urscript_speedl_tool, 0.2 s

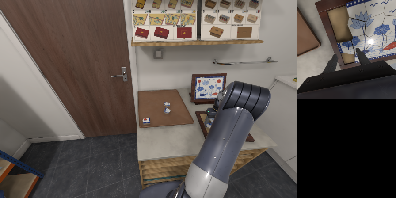R 436 604 484, 1 100 0, 100 -1 -1, 60. Base. Camera 1492, 0 63 77, 100 0 0

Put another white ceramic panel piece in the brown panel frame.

speedl(in_tool([0.043, -0.049, -0.007, 0.00, -0.01, 0.04]), a=5)
rq_move(86)
set_base([0.000, 0.000, 0.00])
